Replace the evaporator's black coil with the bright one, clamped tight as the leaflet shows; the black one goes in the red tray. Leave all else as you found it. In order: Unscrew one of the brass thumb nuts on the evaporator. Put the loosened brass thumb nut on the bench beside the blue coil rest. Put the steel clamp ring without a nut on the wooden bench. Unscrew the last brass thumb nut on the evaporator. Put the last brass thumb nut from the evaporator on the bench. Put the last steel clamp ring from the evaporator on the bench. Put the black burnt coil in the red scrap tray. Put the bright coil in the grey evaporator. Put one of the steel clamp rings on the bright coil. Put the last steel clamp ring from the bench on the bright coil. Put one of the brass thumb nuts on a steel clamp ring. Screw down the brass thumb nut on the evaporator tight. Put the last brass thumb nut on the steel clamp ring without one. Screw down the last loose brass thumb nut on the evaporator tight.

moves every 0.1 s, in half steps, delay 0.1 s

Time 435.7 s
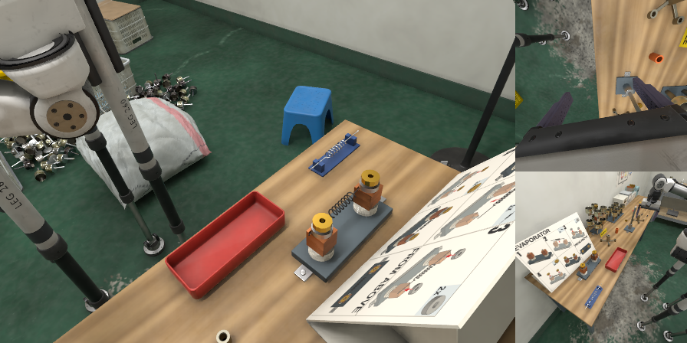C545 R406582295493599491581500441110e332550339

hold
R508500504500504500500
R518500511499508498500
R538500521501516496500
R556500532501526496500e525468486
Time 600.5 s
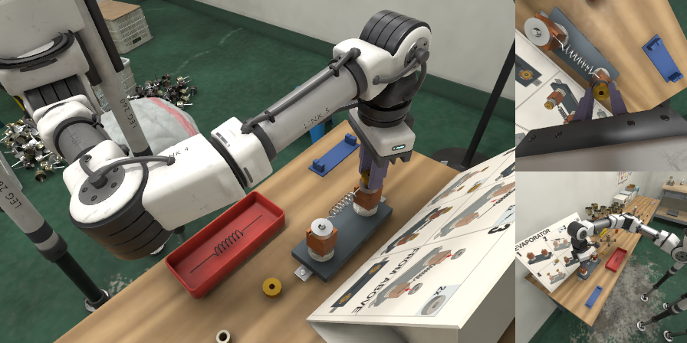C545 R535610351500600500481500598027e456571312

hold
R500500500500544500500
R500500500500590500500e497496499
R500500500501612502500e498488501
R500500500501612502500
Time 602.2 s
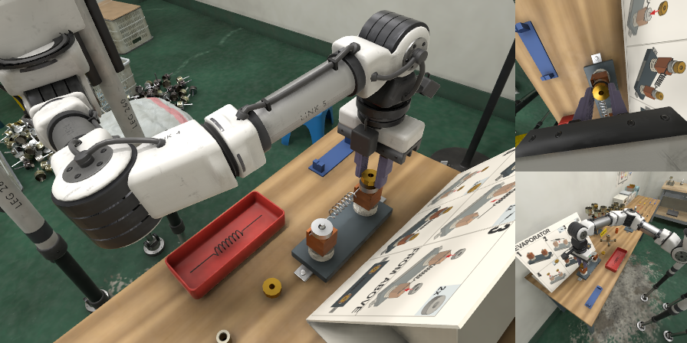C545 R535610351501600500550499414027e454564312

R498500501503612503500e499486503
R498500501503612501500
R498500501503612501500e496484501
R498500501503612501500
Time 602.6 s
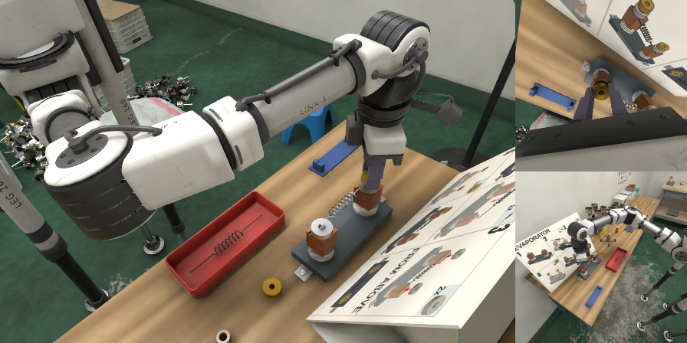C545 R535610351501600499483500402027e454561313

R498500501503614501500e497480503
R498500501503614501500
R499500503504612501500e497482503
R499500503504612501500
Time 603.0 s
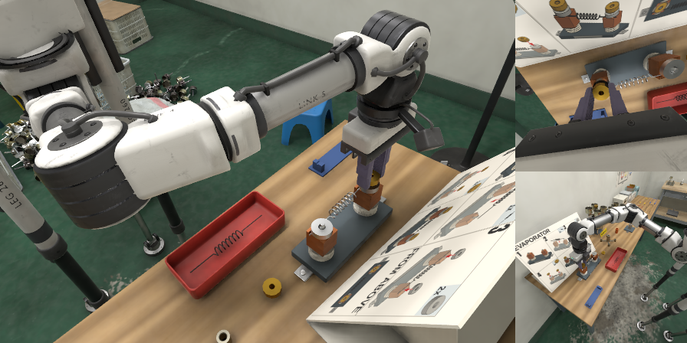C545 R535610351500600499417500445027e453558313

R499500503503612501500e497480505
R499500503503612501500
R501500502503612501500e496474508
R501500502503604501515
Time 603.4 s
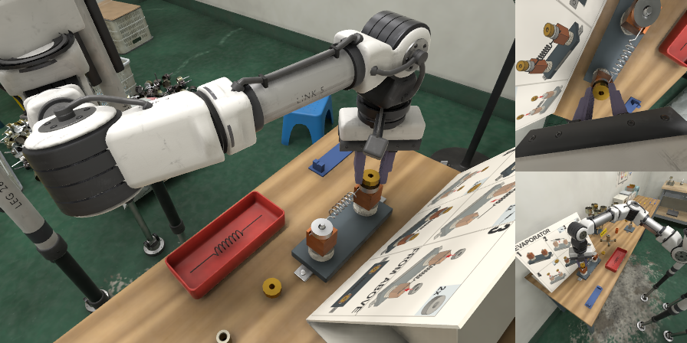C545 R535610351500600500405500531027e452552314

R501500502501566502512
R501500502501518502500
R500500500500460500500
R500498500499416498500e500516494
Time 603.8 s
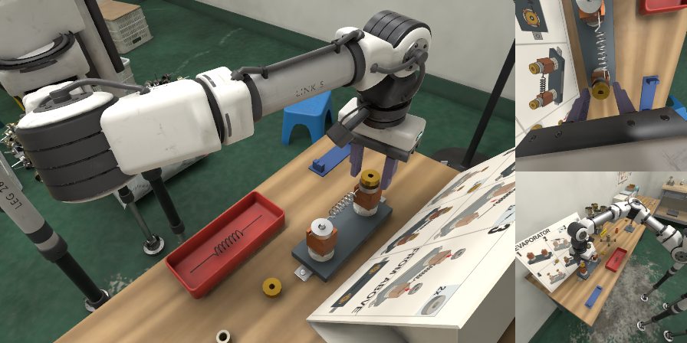C545 R535610351500600500423500564041e452551315

R500500500499394498500
R500500500500388500500e503520495
R499500498500388500500
R500500500499388498500e505518496
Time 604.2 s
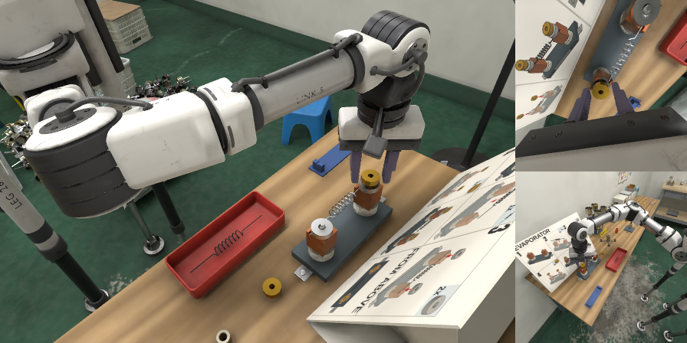C545 R535610351500600500400500502039e453555314

R500500500499390498500
R500500500497390499500e503516497
R500502500497388499500
R500500500497388499500e504514499
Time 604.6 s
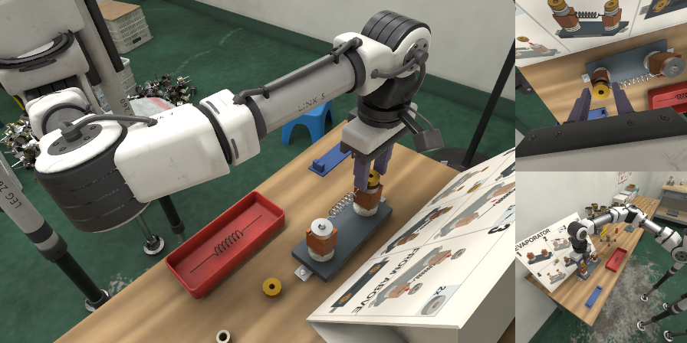C545 R535610351500600500429501430039e453559313

R500500500500388500500
R500500500500390500500e502510499
R500502500500390500500
R500500500497388499500
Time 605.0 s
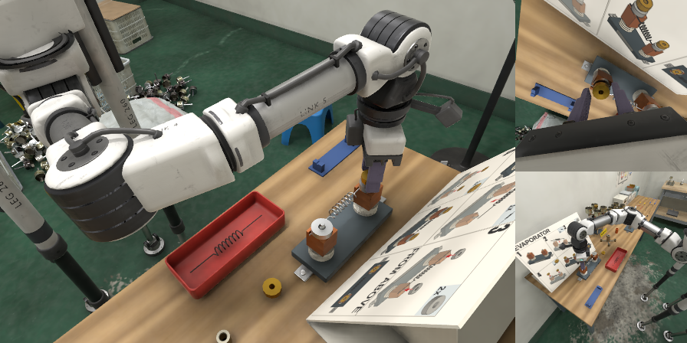C545 R535610351500600501500501400039e454562313

R500500500499388498500e504516499
R500500500499388498500
R500500500499390498500e502508499
R500500500497390499500
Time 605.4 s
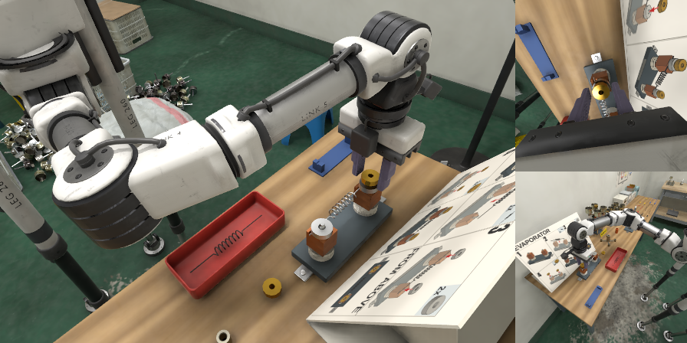C545 R535610351500600501572500430039e455566312

R500500500497388499500e503506501
R500500500499388498500
R500500500500390500500e502510499
R500500500500390500500
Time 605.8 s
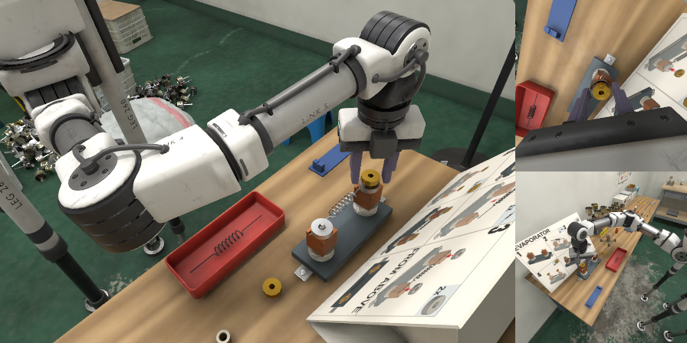C545 R535610351500600501599499512039e455568312

R500500500497388499500e500504500
R499502498499388498500
R499500498499390498500e500504500
R500500500499390498500
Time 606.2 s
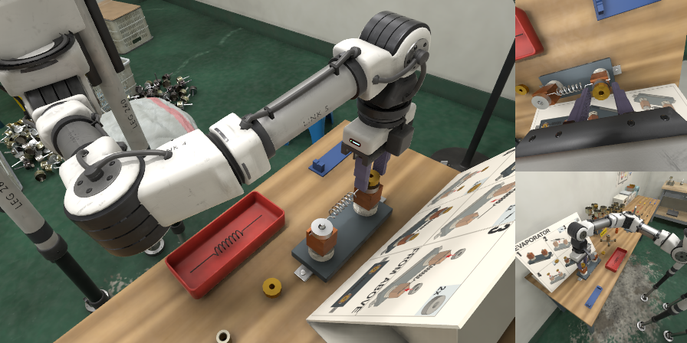C545 R535610351500600501561500579039e456570312

R500500500499388498500
R500500500499396498479e502508499
R500500500500434500500
hold
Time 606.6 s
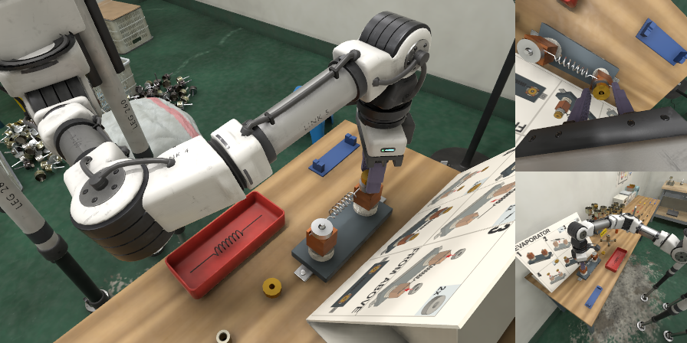C545 R535610351500600501497499600039e456572312

R500502500500496500500
hold
hold
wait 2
R500500500500544500500
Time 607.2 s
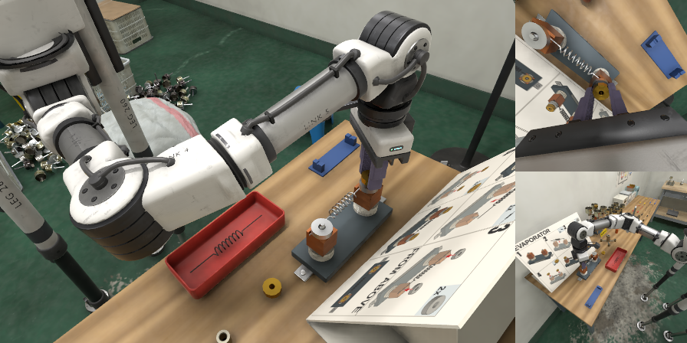C545 R535610351500600501486499599027e456571312

R500500500500588500500e497494499
R500500500501610502500
R500500500501610502500e498488501
R500500500501610502500
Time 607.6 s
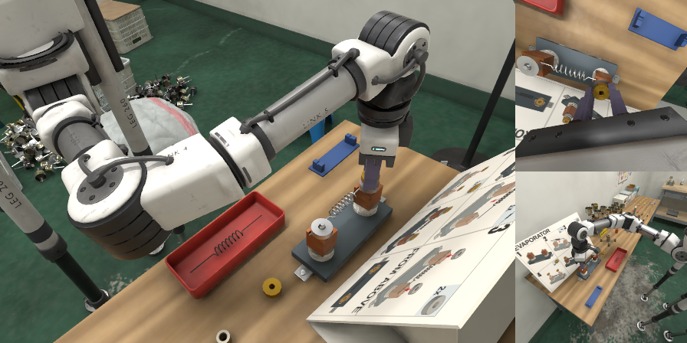C545 R535610351501600500535500594027e456571312

R500500500501610502500e498488501
R500500500503612501500
R500500500503612501500e496488499
R500500500503610501500
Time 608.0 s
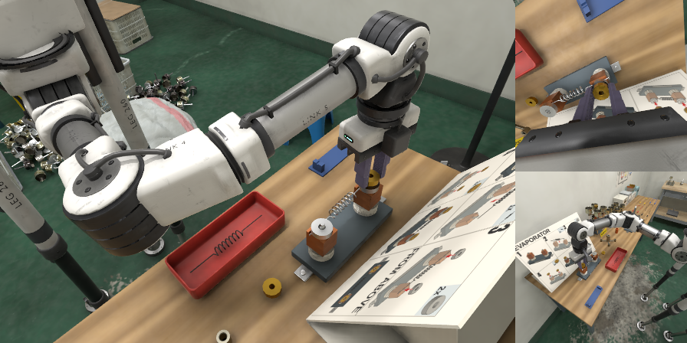C545 R535610351500600500595500532027e455568312

R499500498501610502500
R499500498503610501500e500492500
R500500500503610501500e498484501
R500500500501610502500
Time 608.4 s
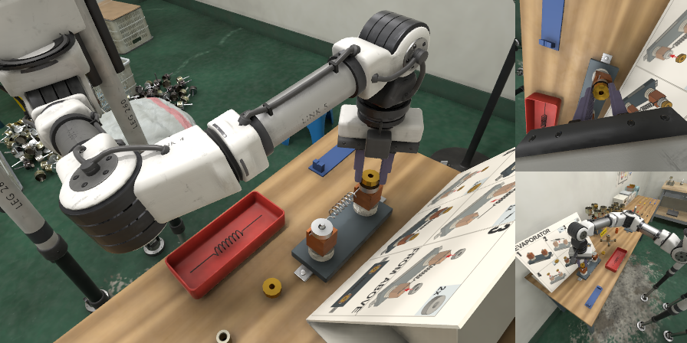C545 R535610351501600500590499456027e455566312

R498500501501608502500e498490501
R497500499501588502500
R498500501503568501500e498490501
R498500501503556501500
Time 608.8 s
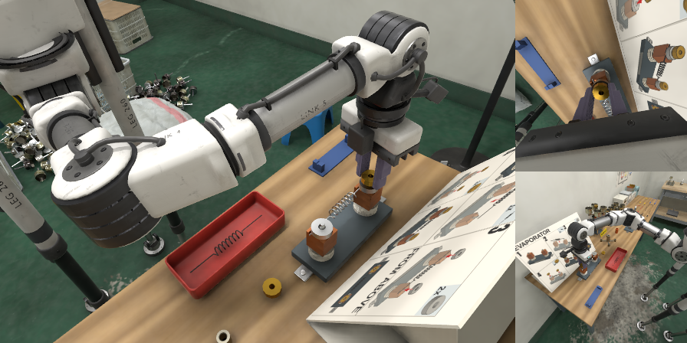C545 R535610351501600499541499409027e454564312

R498500501503554503500
R498500501503552503500
R498500501503552501500e498490501
R498500501503554501500
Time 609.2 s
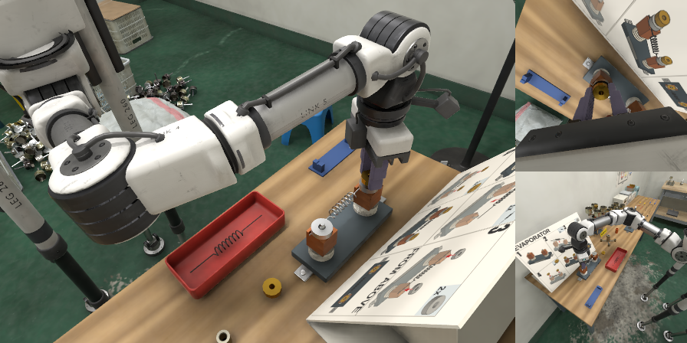C545 R535610351501600500504500400027e454563313

R498500501503554501500
R498500501503554501500
R498500501503552501500e498492501
R498500501503552501500
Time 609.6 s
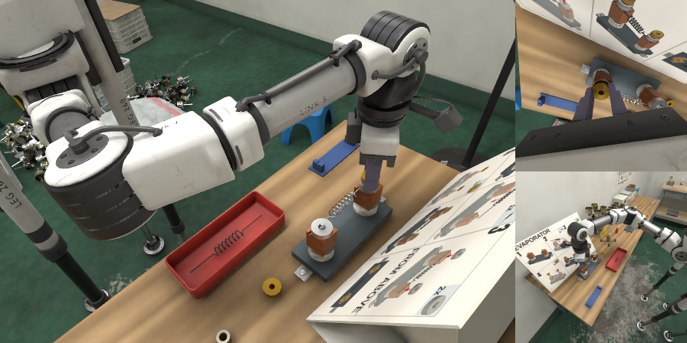C545 R535610351501600499470500405027e454562313

R498500501503554501500
R498500501503554501500e498492501
R498500501503554501500
R498500501503554501500
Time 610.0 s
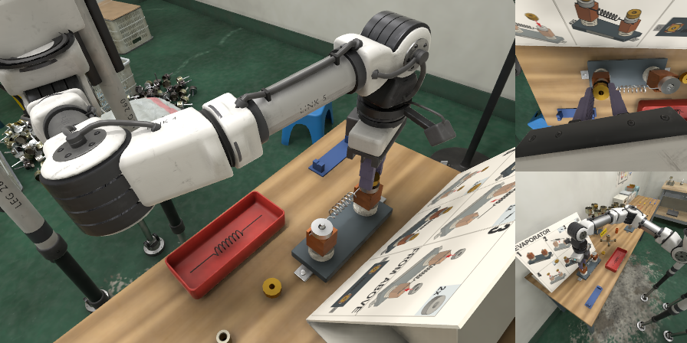C545 R535610351500600500437500422027e454560313

R498500501502554499500
R498500501500544500500e496490501
R500500500500482500500
hold
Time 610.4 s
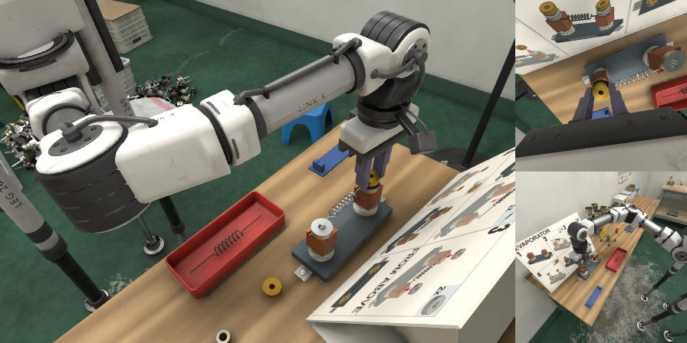C545 R535610351500600500415500447028e453558313

hold
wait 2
R500500500500498500519
hold
hold
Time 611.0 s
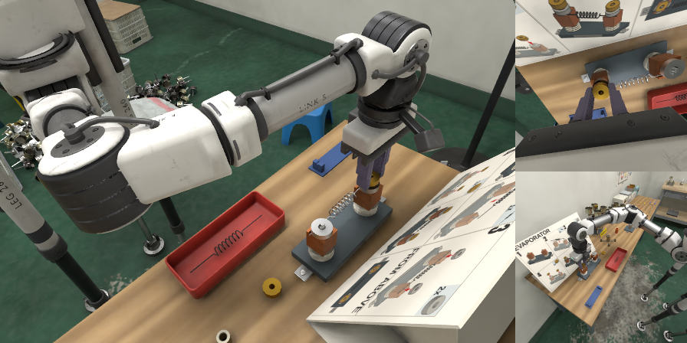C545 R535610351500600500423500436027e454559313

hold
hold
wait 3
R500486500
R499470498500500500504
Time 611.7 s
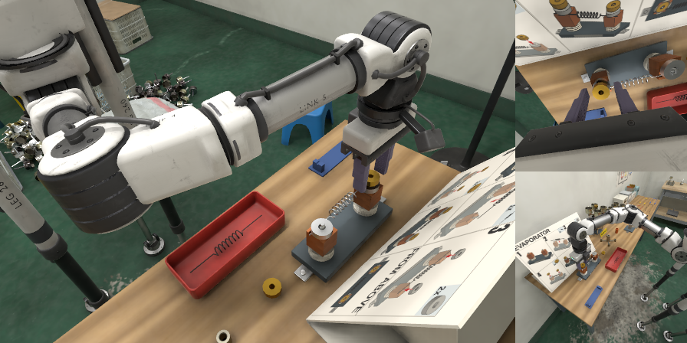C545 R535610351500600500423500436046e454559313

R491464492
R480470483500498500500
R461482470e459488477
R444494457500498500500e439490467
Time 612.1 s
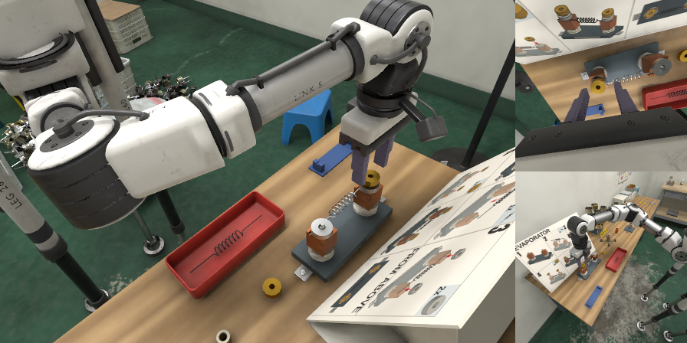C545 R533604349500600500424500435050e452557312

R430498445
R423500436500498500500
R418498434e409504464
R418498434498498501500e406502469
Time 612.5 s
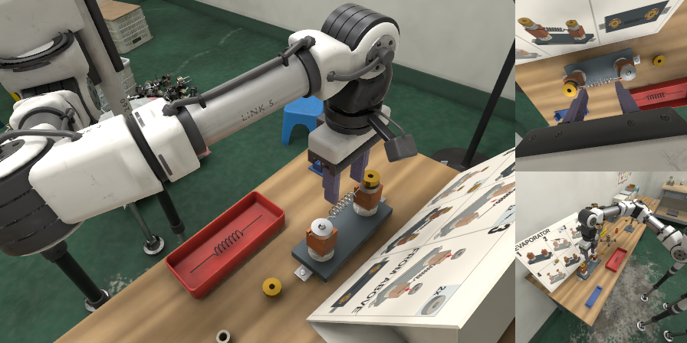C545 R518603337501600500425501434050e432557303

R418498434498496501500e408504475
R419502436e410506480
R424508438501498502500
R432518446501498502500
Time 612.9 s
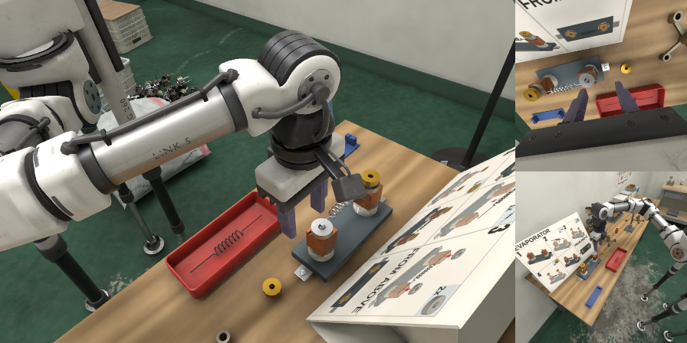C545 R503603325501600500426500433050e417558299

R449542459
R466562473500498500500
R483576486e477532495
R494576495500498500500
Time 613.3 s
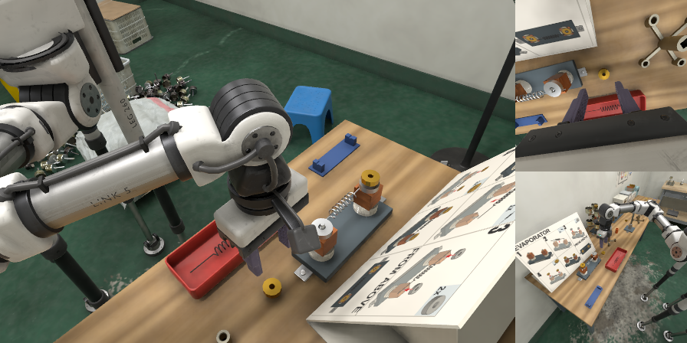C545 R492611316500600500427500432050e404564297

R499560498
R502540499
R500520500
hold
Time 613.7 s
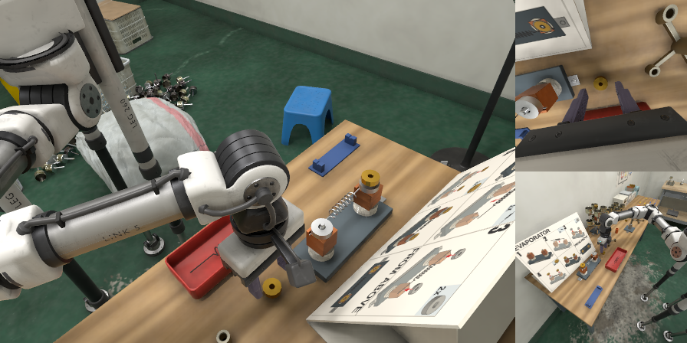C545 R491624316500600500428500431050e403570296

hold
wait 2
R501514502
R501530504
R503536503
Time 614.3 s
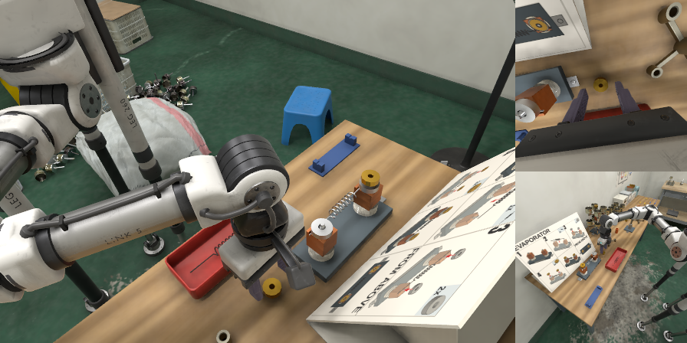C545 R491625316500600500427500431050e403570296

R502530499
R500518500
hold
hold
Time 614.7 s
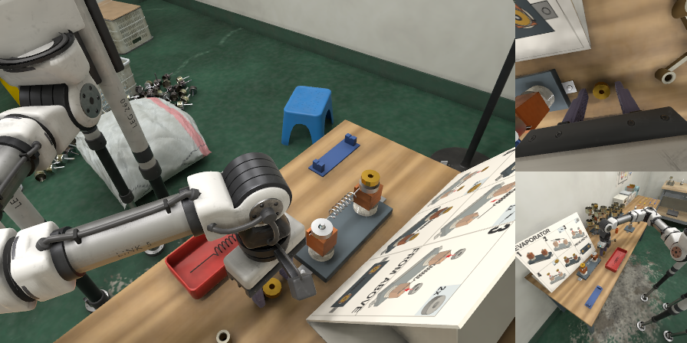C545 R491631316500600500428500431050e403574296

R500500500500500500468
hold
hold
hold
hold
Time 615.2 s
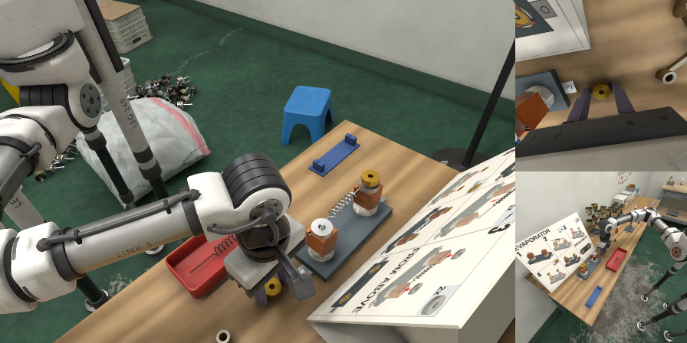C545 R491631316500600500428500431033e403574296

hold
hold
hold
R500482500
R500466500e501476502
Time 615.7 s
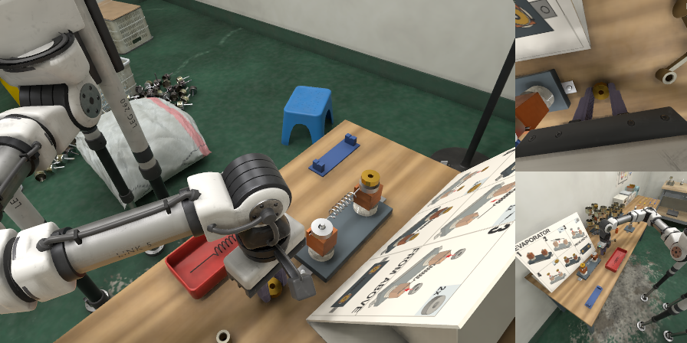C545 R491631316500600500428500431027e403574296

R500458500498498501500
R500460500500494500500
R500460500500484500500
R500460500500476500500
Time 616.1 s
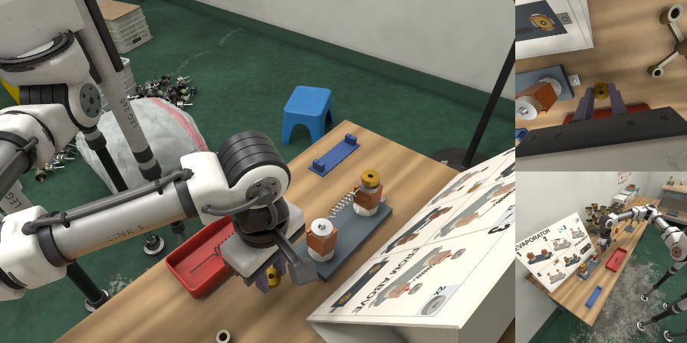C545 R491623316500600500430500429027e403570296

R500454500500468500500
R500450500500462500500
R503450503498460501500e509478503
R508454506498462501500e516480503
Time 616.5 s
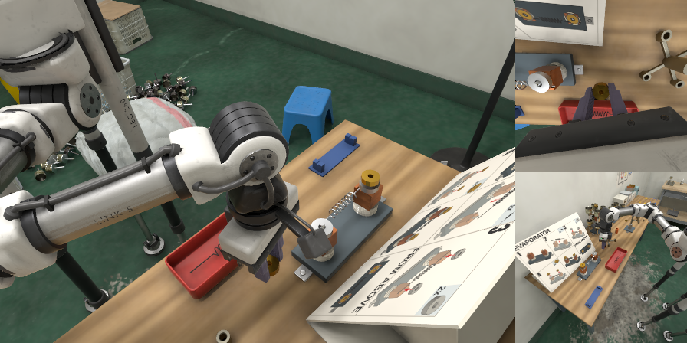C545 R491613316501600500449500414027e404567296

R513462508501462502500e522482503
R518470511500460500500
R526478517500460500500
R532484521500462500500
